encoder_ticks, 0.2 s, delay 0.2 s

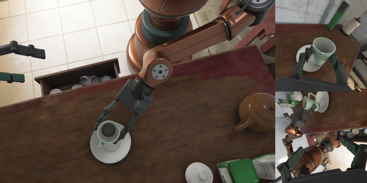R joints 56 101 -40 62 144 -113 -4, 455 -603 645, 0 71 -71, 0 -71 -71, 138. L joints 97 -2 -85 62 46 -31 72, 662 -443 503, 45 -71 -54, -72 -65 25, 63. Torso joints 320. Camera 791 -378 1218, -32 8 -95, 24 97 0
2689,3196,1598,2754,3686,759,2006,138,3148,2021,1082,2750,2566,1697,2866,63,320

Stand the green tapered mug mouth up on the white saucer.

2688,3196,1597,2755,3687,761,2005,138,3135,2001,1039,2698,2449,1750,2823,54,321
